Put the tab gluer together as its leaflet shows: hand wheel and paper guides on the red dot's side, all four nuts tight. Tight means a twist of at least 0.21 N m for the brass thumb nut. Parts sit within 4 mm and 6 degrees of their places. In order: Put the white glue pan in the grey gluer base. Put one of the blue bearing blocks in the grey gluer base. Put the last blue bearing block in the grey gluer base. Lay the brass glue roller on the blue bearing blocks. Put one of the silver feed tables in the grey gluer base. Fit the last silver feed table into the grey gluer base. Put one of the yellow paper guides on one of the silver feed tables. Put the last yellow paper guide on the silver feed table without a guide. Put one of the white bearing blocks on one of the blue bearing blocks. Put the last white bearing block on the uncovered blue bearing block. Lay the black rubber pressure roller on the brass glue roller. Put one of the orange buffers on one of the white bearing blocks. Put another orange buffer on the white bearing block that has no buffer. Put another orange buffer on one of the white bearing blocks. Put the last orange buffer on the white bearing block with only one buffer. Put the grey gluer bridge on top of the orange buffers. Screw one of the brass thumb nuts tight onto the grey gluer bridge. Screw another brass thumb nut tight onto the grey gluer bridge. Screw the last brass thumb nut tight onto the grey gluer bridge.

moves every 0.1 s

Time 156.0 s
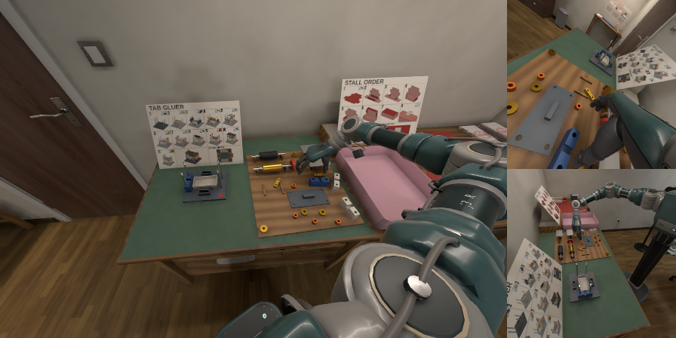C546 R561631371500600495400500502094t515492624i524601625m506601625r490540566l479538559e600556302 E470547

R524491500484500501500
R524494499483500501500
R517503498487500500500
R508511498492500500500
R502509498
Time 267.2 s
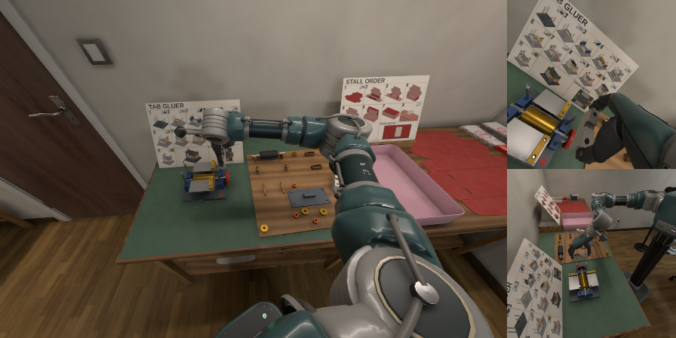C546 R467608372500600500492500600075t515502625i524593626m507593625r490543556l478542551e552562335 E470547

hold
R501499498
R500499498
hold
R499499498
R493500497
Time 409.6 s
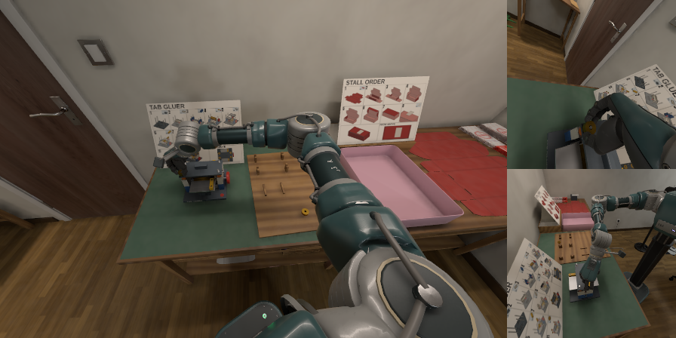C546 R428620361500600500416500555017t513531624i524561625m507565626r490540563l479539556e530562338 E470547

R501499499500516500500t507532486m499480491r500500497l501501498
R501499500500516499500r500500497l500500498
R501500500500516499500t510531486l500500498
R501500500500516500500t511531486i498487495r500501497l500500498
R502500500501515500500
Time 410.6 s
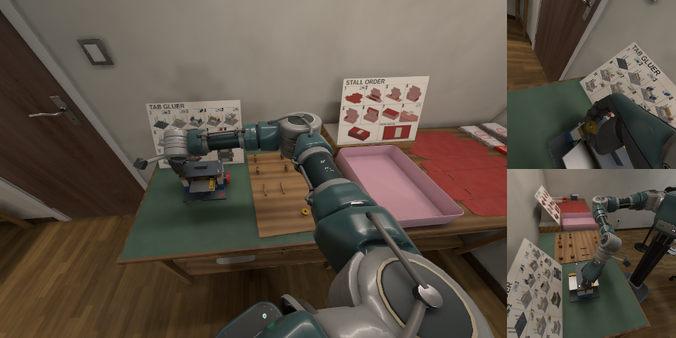C546 R428620360499600500441499580015t509532623i525560625m502565625r490542556l478541551e526562338 E470547

R502499501500504499500
R502499501500508499500t516531486i496486494
R502499500500510500500
R502499500500509500500
R502500501500506500500t516530486m500478490
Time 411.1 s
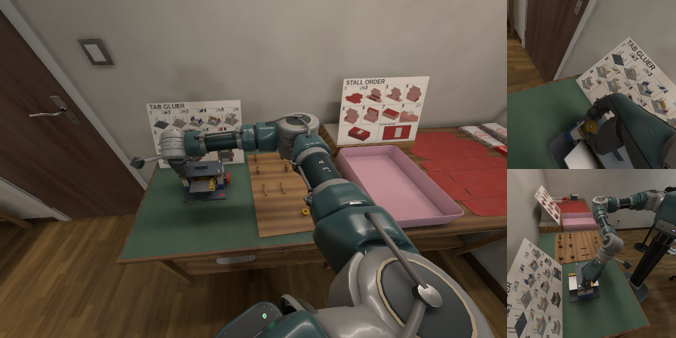C546 R428620361499600500448499585016t510532623i525560625m506567626r490543556l478542550e524562338 E470547

R502500501500504499500e496496500
Rt518531486e497496500
hold
Rt514524491i497489496m498482493
Rt505508498i499496499m499494498
Rt500499500i499500500m500501500
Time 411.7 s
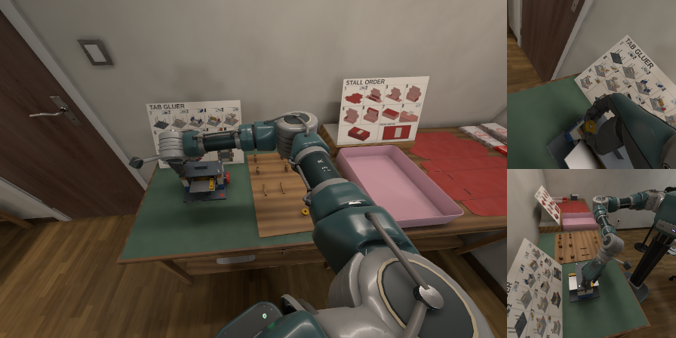C546 R428620361500600500451499587017t510532623i526560625m507567626r490543556l478542550e523561338 E470547

R502500500t500499500i499501500m501501500
Rt501498500i499502500m501501500
Rt501498500i499503500m500501500
Rt501493500i500506500m500504499r500499501l500499501
Rt503489501i499512500m499510499r500500503l501497503
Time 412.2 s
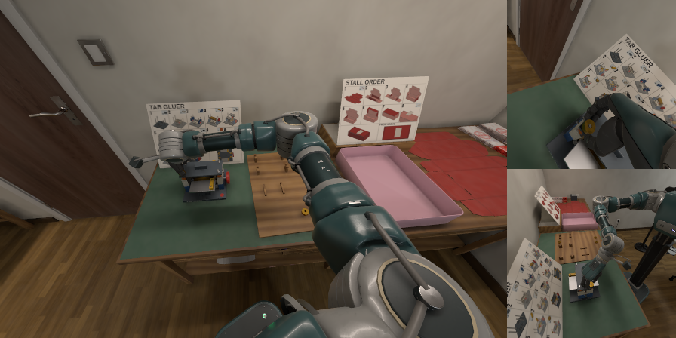C546 R428620361500600500452500587024t510529623i526565625m507570626r490543556l478542550e523561338 E470547

Rt504491501i499513500m499507499r500499505l500499504
Ri498507500m499502500r500497505l500499503
Rt502498500i498501500r500498505l500500505
Rt501499500m500498500r500499505
R500497499l501500504
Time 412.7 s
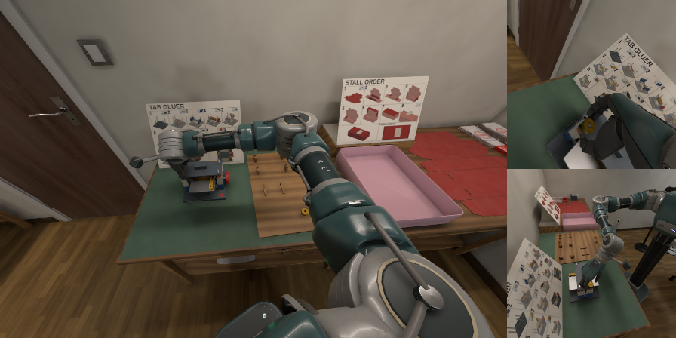C546 R428621361500600500452500588042t514519624i524576625m506576626r490540564l478539557e523561338 E470547

R500488498
R503479498500499500500
R517479495500496500500
R534483492500493500500
R547490490500491500500
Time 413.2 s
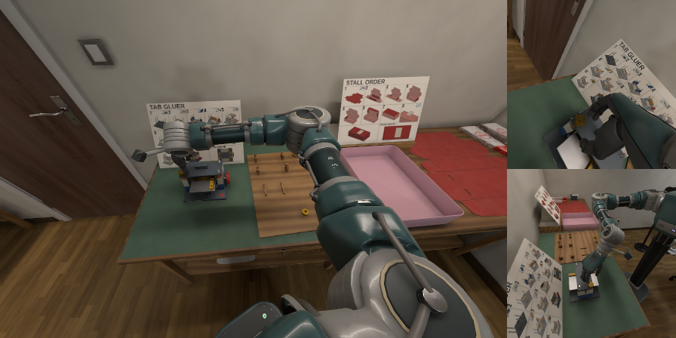C546 R436613359500600500447500585042t515518624i524576625m506575625r490540566l479539559e532558338 E470547

R553496489500489500500e559497494
R554501487500489500500e561496490
R554502487500489500500
R554504487500489499500
R554503488500489499500
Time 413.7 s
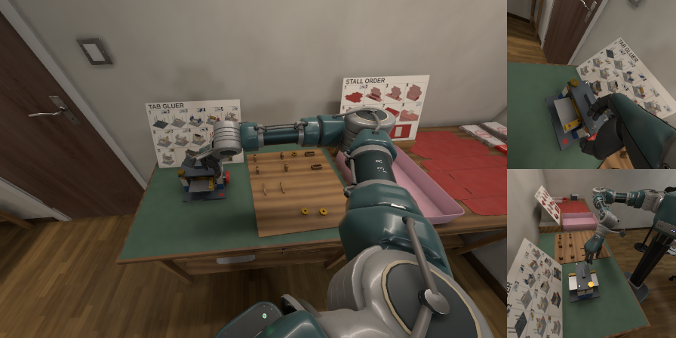C546 R464612353500600501432499573042t515518624i524576625m506575625r490540566l479539559e563556332 E470547

R554506487499489499500
R554506487499489500500
R554506487500490500500
R555507487500490499500
R554508487500489499500
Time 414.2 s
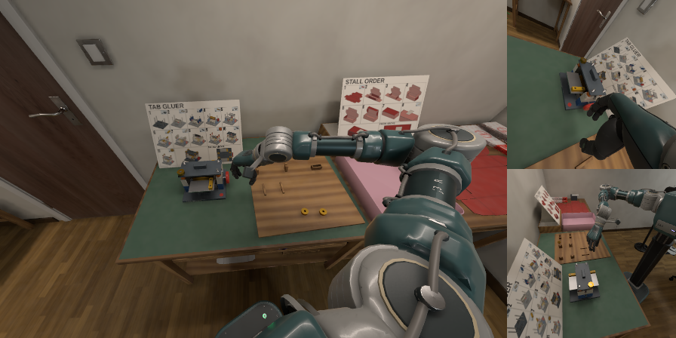C546 R492615347500600501419499558042t515518624i524576625m506575625r490540566l479539559e591556313 E470547

R554509488499489500500
R553510488499489500500
R553511488500489499500
R553512487500489499500
R553513487500489500500e520495455
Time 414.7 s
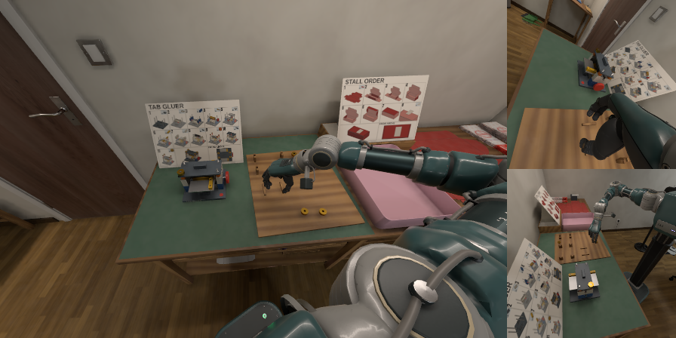C546 R518620341500600500410500543042t515518624i524576625m506575625r490540566l479539559e608553287 E470547

R552515488500489500500e515497459
R549517490500490499500e510501468
R542519491500491499500
R533519493500492499500
R520520495500494499500
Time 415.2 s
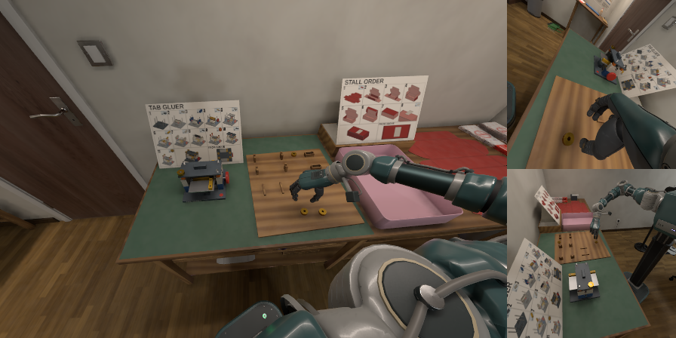C546 R543629336499600500404499526042t515518624i524576625m506575625r490540566l479539559e613553271 E470547

R509519497500496499500
R502512499
hold
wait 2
R499500499
hold
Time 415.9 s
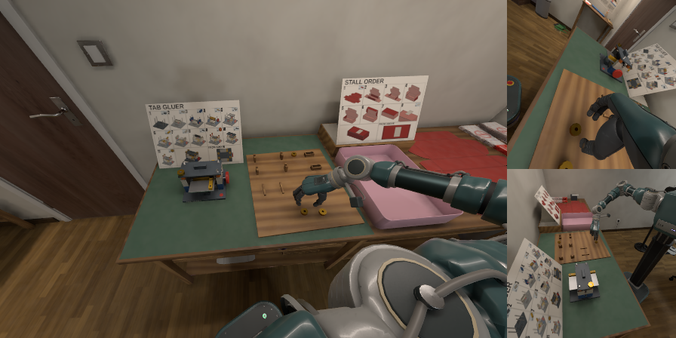C546 R547636335500600500402500522042t515518624i524576625m506575625r490540566l479539559e613553272 E470547

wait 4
R499499500
hold
hold
hold
R498506497500500501500t501502500i500499500m500499500
R498511495t501507499i500497500m500496499r500500499l500500499
R498513494t500502500i500499500m500499500r500500501l500499500
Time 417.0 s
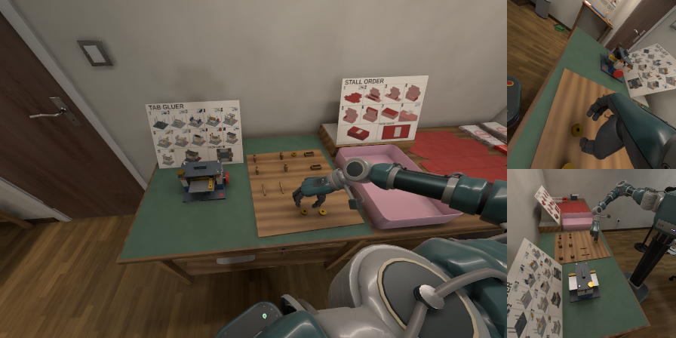C546 R547638334499600500402499522039t515521624i524574625m506574625r490540566l479539559e613553273 E470547

R498514494t500507499i500497499m500496499r500500499l500500499
R498516496t500497500i501500500m500501500r500500501l500500501
R498516498i500501500
R499513499t500496501
R499508499
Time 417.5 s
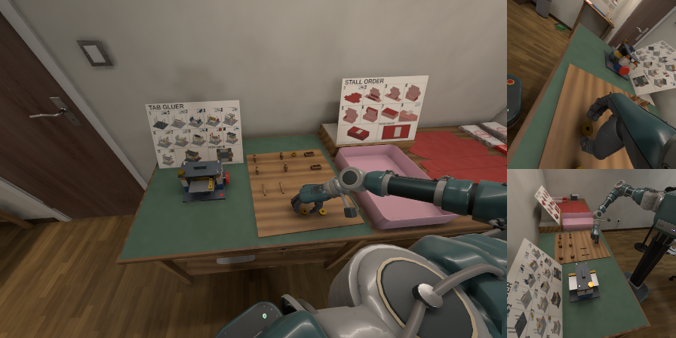C546 R546646333499600500402499522039t515520624i524574625m506574625r490540566l478539560e612554276 E470547

R499504499
R499501499
hold
hold
Rt500506500i500496501m500495501
Ri500490501m500490501
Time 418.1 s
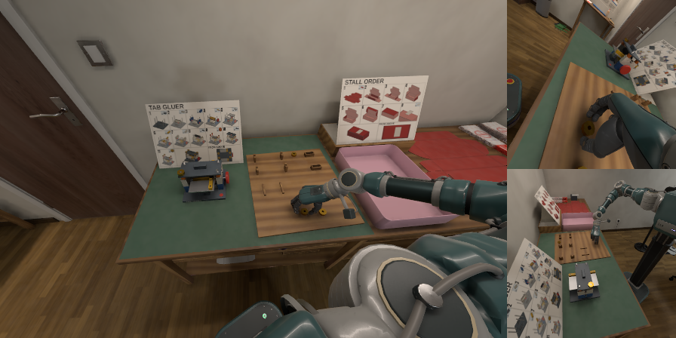C546 R546647333499600500402499522034t515523625i524572626m506571626r490540566l478539560e612554277 E470547

Rt500506500i500493500m500495500
Rt500505500i500494500m500495500
Rt500500499m500498500
Rt500506499i500495499m500495499r500500499l501500499
Rt501512497i499493498m500493497r500500497l501500497
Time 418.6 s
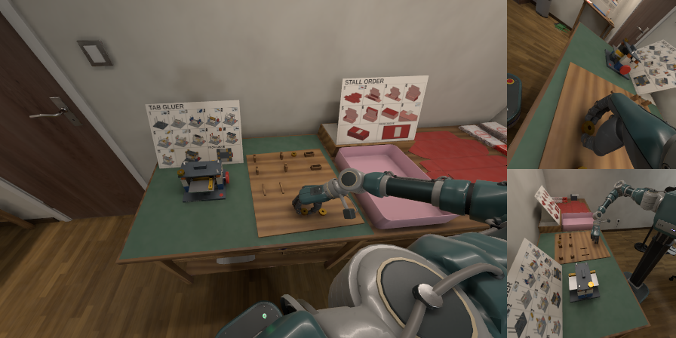C546 R546647333499600500402499522023t515527624i524564626m506565626r490540566l479539560e612554277 E470547

Rt501515496i499493497m499493497
Ri499493498m499493497r500500497l501500497
Rt501512497r500500497l501500497
R499494499i499494499m500494498r500500497
R499486499t500510497r500500497l500500498
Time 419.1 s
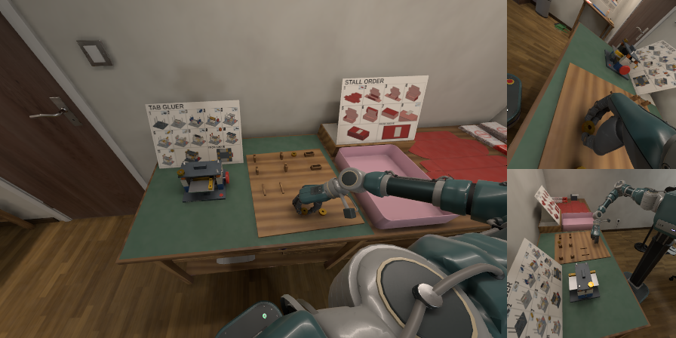C546 R546646333499600500402499522020t515529624i524563626m506564625r490540561l480539555e612554277 E470547

R497476500t500509498r500500497l500500498
R492468502500501500500t500508498i499495498m500495498l500500498
R480465505500503500500t500507499i499496499m500496499r500501498l500501498
R466467510500504500500t500506499i500497499l500501499
R456471515500504500500m500497499r499502499l500501500
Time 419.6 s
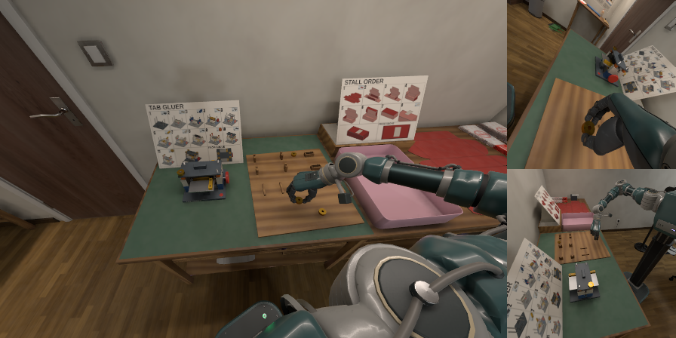C546 R536629337499600500403499526021t515527624i524562625m506564625r490541558l479540552e612552276 E470547

R451475517500505500500t500505499i500498500
R449479518500505500500t500504499m500498499r500501501l500501501
R448482518500505501500r500500502l500500502
R447483518500505501500t500503499i499499499r500499503
R447485517500505500500t500502499r500499503l501499502
